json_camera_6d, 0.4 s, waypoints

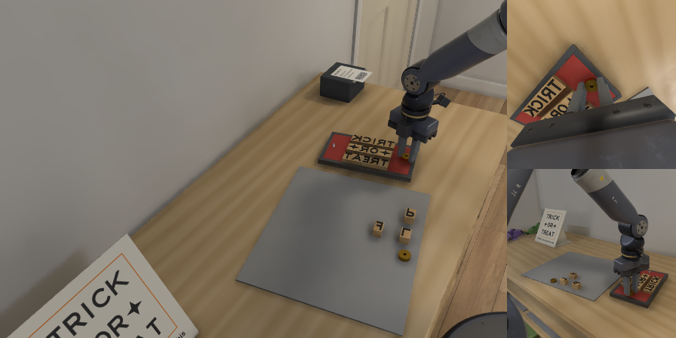R 403 -39 1134, 7 77 63, 63 46 -63, 23. Camera 1553, -7 -77 -63
{"arm": {"position": [0.403, -0.039, 1.134], "rotation": [0.776, -0.443, 0.450, 0.627, 0.456, -0.631], "gripper": 0.023}}

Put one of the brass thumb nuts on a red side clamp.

{"arm": {"position": [0.403, -0.038, 1.133], "rotation": [0.977, 0.070, -0.203, -0.201, 0.632, -0.748], "gripper": 0.013}}
